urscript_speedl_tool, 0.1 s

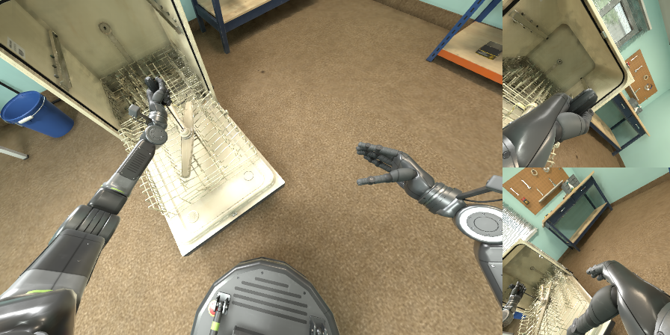R 248 426 191, -93 24 28, 32 15 94, 96, tips 15 -12 123, 21 106 124, 4 106 125, -13 107 122, -28 104 102. L -339 400 536, 61 -5 79, 79 8 -61, 0, tips 37 -77 93, 20 -41 68, 5 -38 66, -10 -36 55, -28 -33 57. Camera 800, -10 91 41, 99 11 0

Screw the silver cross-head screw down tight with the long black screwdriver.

speedl(in_tool([0.000, 0.000, 0.000, 0.00, 0.00, 0.00]), a=5) # right
rq_move(0) # right
set_thumb([0.000, 0.000, 0.000]) # right
set_index([0.000, 0.000, 0.000]) # right
set_middle([0.000, 0.000, 0.000]) # right
set_ring([0.000, 0.000, 0.000]) # right
set_little([0.000, 0.000, 0.000]) # right
speedl(in_tool([0.007, -0.023, 0.001, 0.33, -0.02, 0.02]), a=5) # left
rq_move(255) # left
set_thumb([0.000, 0.000, 0.000]) # left
set_index([-0.003, 0.007, -0.021]) # left
set_middle([0.000, 0.000, 0.000]) # left
set_ring([0.006, -0.005, 0.018]) # left
set_little([0.000, 0.000, 0.000]) # left
